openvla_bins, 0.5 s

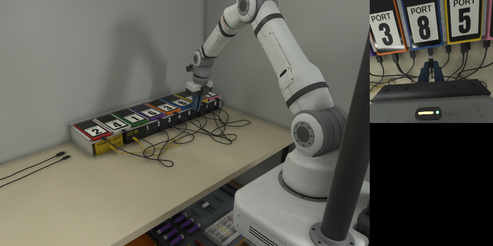R 50 -72 1359, -12 83 55, 78 -26 57, 11. Base. Camera 600, 0 -90 -43

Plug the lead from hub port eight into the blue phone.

122 128 133 129 123 126 0 128 128 128
